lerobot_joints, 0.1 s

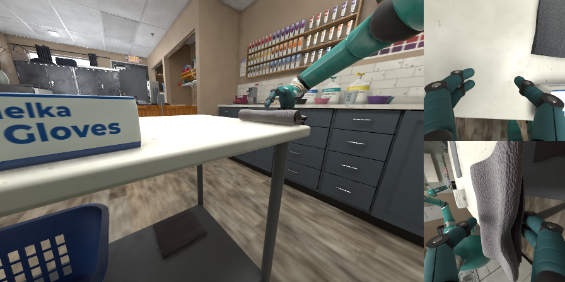R joints 101 97 -103 51 -7 104 -123, 456 -494 875, -1 86 -50, 1 -50 -86, 62, tips 0 -40 145, 12 39 146, -12 39 147. L joints 91 82 -24 116 -89 109 -35, 499 290 972, 30 0 -95, 1 -100 0, 70, tips 0 44 146, 12 -42 147, -12 -43 147. Torso joints 335. Head -34 14. Camera 166 -53 906, 80 -55 -25, -56 -83 0
{"right_j1.pos": 101.0, "right_j2.pos": 97.2, "right_j3.pos": -102.8, "right_j4.pos": 50.7, "right_j5.pos": -7.0, "right_j6.pos": 104.4, "right_j7.pos": -122.5, "right_grip.pos": 49, "right_thumb_x.pos": 0.0, "right_thumb_y.pos": -39.6, "right_thumb_z.pos": 145.2, "right_index_x.pos": 11.5, "right_index_y.pos": 39.5, "right_index_z.pos": 146.3, "right_middle_x.pos": -11.5, "right_middle_y.pos": 39.4, "right_middle_z.pos": 146.6, "left_j1.pos": 90.6, "left_j2.pos": 82.0, "left_j3.pos": -23.5, "left_j4.pos": 116.3, "left_j5.pos": -89.5, "left_j6.pos": 109.0, "left_j7.pos": -34.9, "left_grip.pos": 55, "left_thumb_x.pos": 0.0, "left_thumb_y.pos": 44.2, "left_thumb_z.pos": 145.7, "left_index_x.pos": 11.5, "left_index_y.pos": -42.5, "left_index_z.pos": 146.9, "left_middle_x.pos": -11.5, "left_middle_y.pos": -43.1, "left_middle_z.pos": 146.7, "t1.pos": 335.2, "pan.pos": -34.4, "tilt.pos": 14.3}

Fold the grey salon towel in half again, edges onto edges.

{"right_j1.pos": 101.2, "right_j2.pos": 97.2, "right_j3.pos": -102.5, "right_j4.pos": 50.7, "right_j5.pos": -7.0, "right_j6.pos": 104.8, "right_j7.pos": -122.2, "right_grip.pos": 45, "right_thumb_x.pos": 0.0, "right_thumb_y.pos": -35.6, "right_thumb_z.pos": 145.2, "right_index_x.pos": 11.5, "right_index_y.pos": 41.5, "right_index_z.pos": 146.3, "right_middle_x.pos": -11.5, "right_middle_y.pos": 41.4, "right_middle_z.pos": 146.6, "left_j1.pos": 90.5, "left_j2.pos": 82.1, "left_j3.pos": -23.5, "left_j4.pos": 116.3, "left_j5.pos": -89.5, "left_j6.pos": 108.9, "left_j7.pos": -34.9, "left_grip.pos": 55, "left_thumb_x.pos": 0.0, "left_thumb_y.pos": 44.5, "left_thumb_z.pos": 145.7, "left_index_x.pos": 11.5, "left_index_y.pos": -42.8, "left_index_z.pos": 146.9, "left_middle_x.pos": -11.5, "left_middle_y.pos": -42.7, "left_middle_z.pos": 146.7, "t1.pos": 335.2, "pan.pos": -34.4, "tilt.pos": 14.3}
